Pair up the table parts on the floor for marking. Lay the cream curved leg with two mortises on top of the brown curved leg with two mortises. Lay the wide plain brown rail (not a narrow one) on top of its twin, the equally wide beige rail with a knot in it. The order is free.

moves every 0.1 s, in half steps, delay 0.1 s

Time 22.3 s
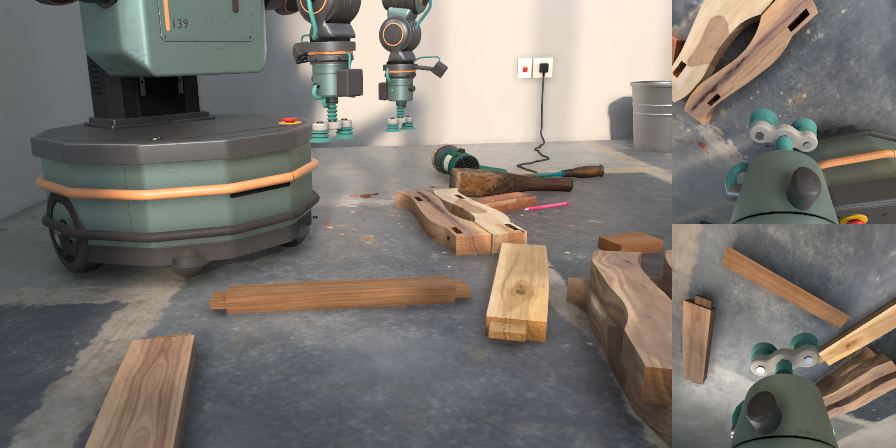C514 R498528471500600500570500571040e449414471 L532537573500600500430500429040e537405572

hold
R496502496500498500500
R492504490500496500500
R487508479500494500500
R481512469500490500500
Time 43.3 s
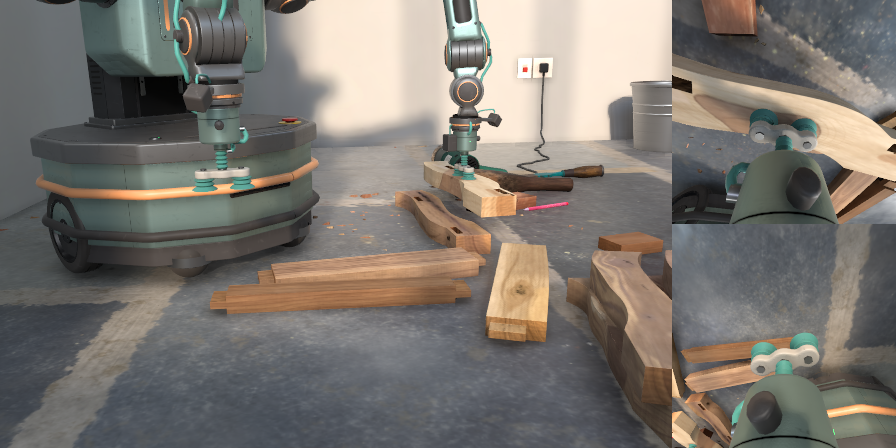C514 R462540448500600500402500480040e417427439 L567566593500600500525500403000e559435595

L456494496
L458498496
L464504496
L478512499
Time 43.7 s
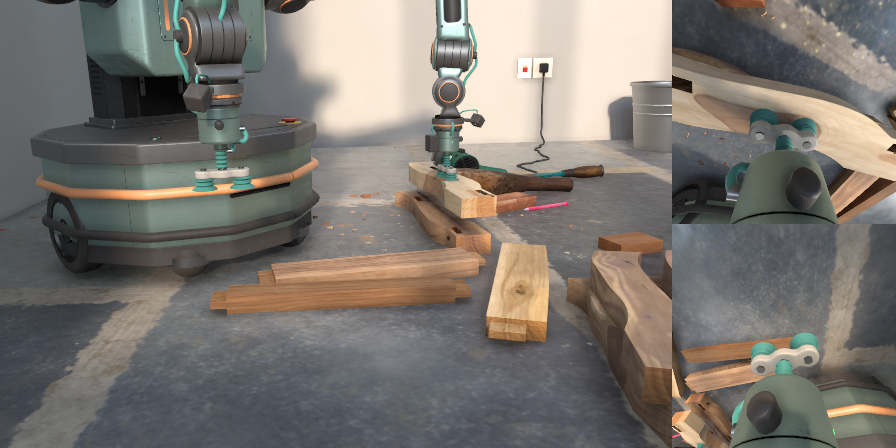C514 R462540448500600500402500480040e417427439 L558567592500600500525500403000e559435593

L490516500
L498512498
L500504500
L502500500
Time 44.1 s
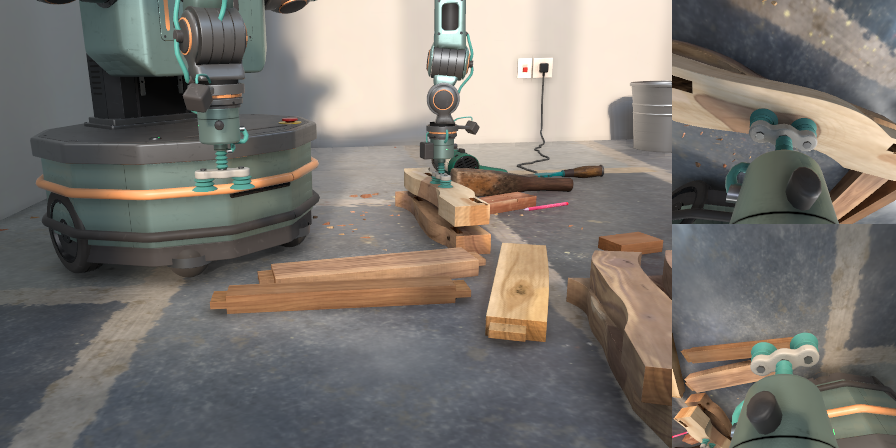C514 R462540448500600500402500480040e417427439 L557570592500600500525501403000e560439593

hold
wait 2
L500496500
L500500500
L500504500
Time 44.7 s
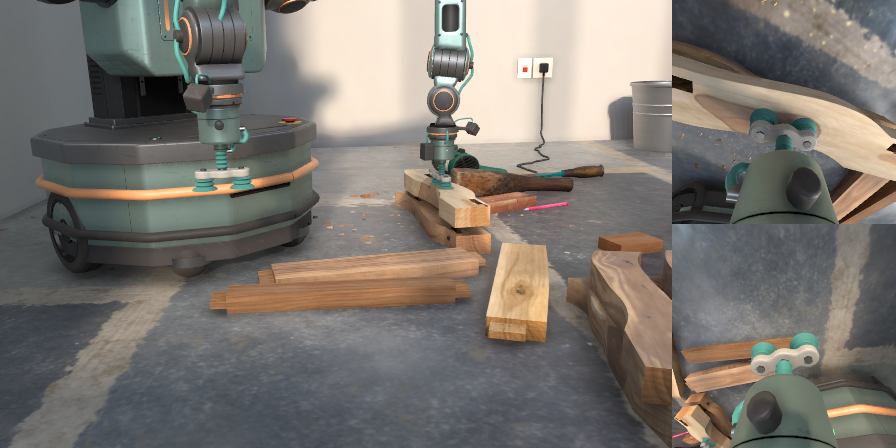C514 R462540448500600500402500480040e417427439 L557571592500600500525500403000e560440592

L500506500
L500508500
L500508500
L500508500
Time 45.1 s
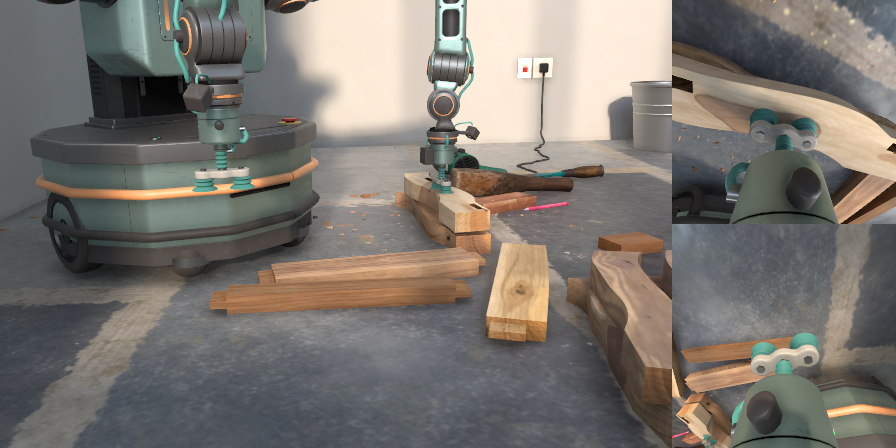C514 R462540448500600500402500480040e417427439 L557574592500600500525500403000e560442592

L500506500
L500502500
L500502500
hold
hold
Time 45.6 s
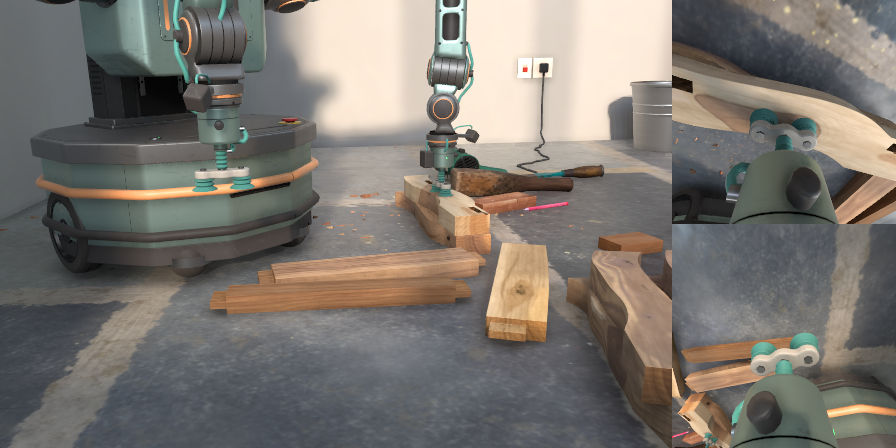C514 R462540448500600500402500480040e417427439 L557575592500600500525500403000e561443592

L500506500500500500530
hold
hold
hold
hold
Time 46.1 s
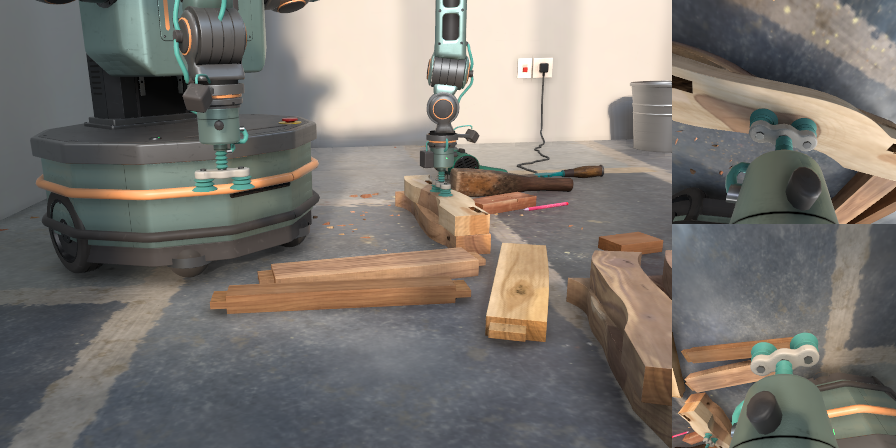C514 R462540448500600500402500480040e417427439 L557575592500600500525500403040e561444592

hold
L500500500
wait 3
L500496500
L498490500
L498478500
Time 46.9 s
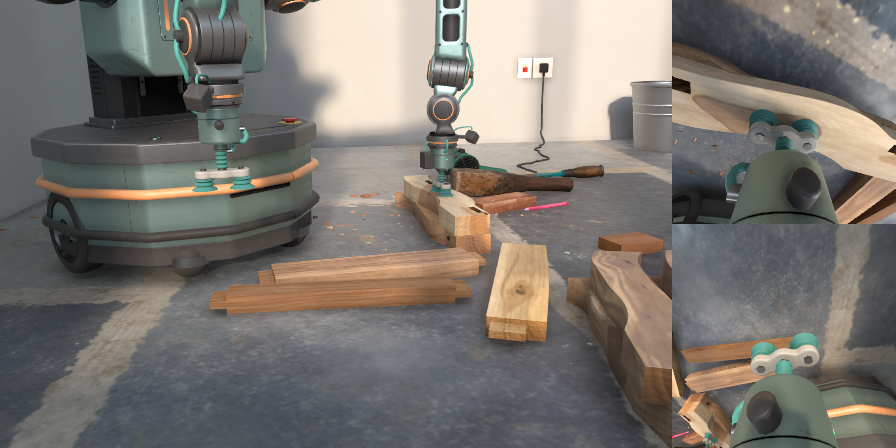C514 R462540448500600500402500480040e417427439 L557575592500600500525500403040e561443592

L500466500
L498456498
L498448492500504500500
L495450488500508500500
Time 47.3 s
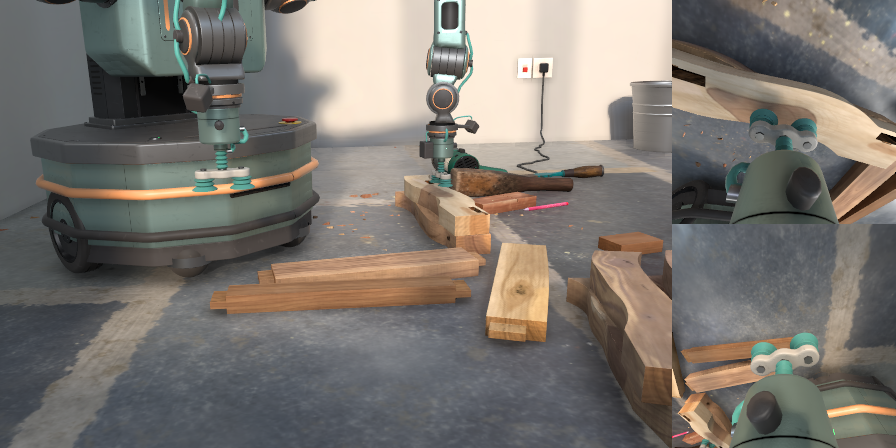C514 R462540448500600500402500480040e417427439 L556567591500600500524500403040e558434593

L491462482500510500500
L491474482500510500500
L493484486500508500500
L496492492
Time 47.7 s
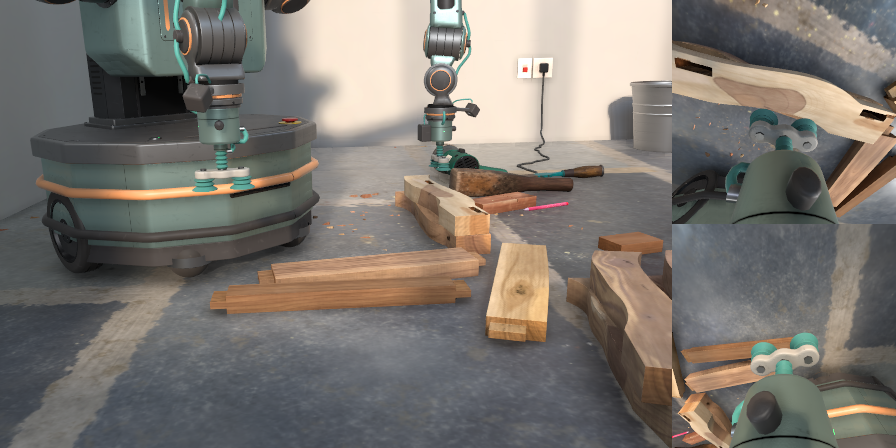C514 R462540448500600500402500480040e417427439 L555559588500600500517500402040e556427590

L498498496
hold
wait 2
L498500498500502500500
Re494506496 L496500494500504500500
